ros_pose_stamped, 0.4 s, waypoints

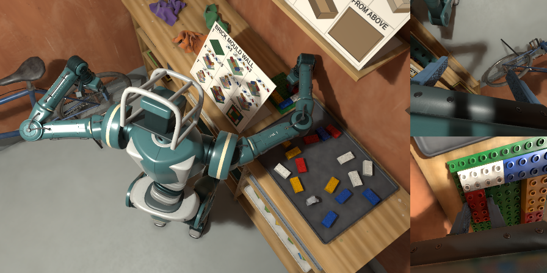R 559 -428 29, 2 0 -100, -76 65 -1, 31. L 199 425 117, 1 0 -100, 0 100 0, 110. Base. Camera -392 -274 1320, 40 13 -91, 29 -96 0
right_pose: {position: {x: 0.5586, y: -0.4283, z: 0.0291}, orientation: {x: -0.416, y: 0.909, z: -0.001, w: 0.008}}
right_gripper: {position: 0.0311}
left_pose: {position: {x: 0.1985, y: 0.4246, z: 0.1171}, orientation: {x: 0.000, y: 1.000, z: -0.001, w: 0.003}}
left_gripper: {position: 0.1100}
base: {forward: 0.0000, left: 0.0000, turn_left: 0.000}

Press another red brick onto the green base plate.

right_pose: {position: {x: 0.5581, y: -0.4293, z: 0.0208}, orientation: {x: -0.414, y: 0.910, z: 0.001, w: 0.003}}
right_gripper: {position: 0.0226}
left_pose: {position: {x: 0.2002, y: 0.4236, z: 0.1175}, orientation: {x: 0.000, y: 1.000, z: 0.000, w: 0.002}}
